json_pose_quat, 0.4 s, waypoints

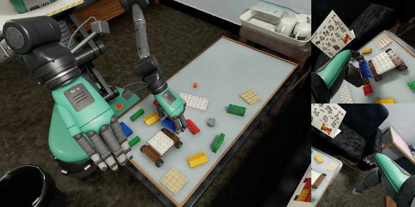R 585 -92 343, 0 0 -100, 100 0 0, 96, tips 15 -12 123, 21 106 124, 4 106 125, -13 107 122, -28 104 102. L 518 132 96, 0 1 -100, -99 -10 0, 57, tips 15 -10 124, 24 -82 125, 6 -82 125, -10 -43 56, -22 -42 51. Camera 837 -145 699, -54 38 -76, 65 76 -8
{"right": {"position": [0.585, -0.092, 0.343], "rotation": [0.000, -0.707, -0.707, 0.000], "gripper": 0.096, "thumb": [0.015, -0.012, 0.123], "index": [0.021, 0.106, 0.124], "middle": [0.004, 0.106, 0.125], "ring": [-0.013, 0.107, 0.122], "little": [-0.028, 0.104, 0.102]}, "left": {"position": [0.518, 0.132, 0.096], "rotation": [0.003, -0.743, 0.669, 0.005], "gripper": 0.057, "thumb": [0.015, -0.010, 0.124], "index": [0.024, -0.082, 0.125], "middle": [0.006, -0.082, 0.125], "ring": [-0.010, -0.043, 0.056], "little": [-0.022, -0.042, 0.051]}}

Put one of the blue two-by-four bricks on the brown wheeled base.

{"right": {"position": [0.585, -0.091, 0.343]}, "left": {"position": [0.525, 0.124, 0.090], "rotation": [-0.002, -0.725, 0.689, 0.001], "gripper": 0.042, "thumb": [0.018, -0.053, 0.113], "index": [0.022, -0.060, 0.121], "middle": [0.006, -0.061, 0.120]}}
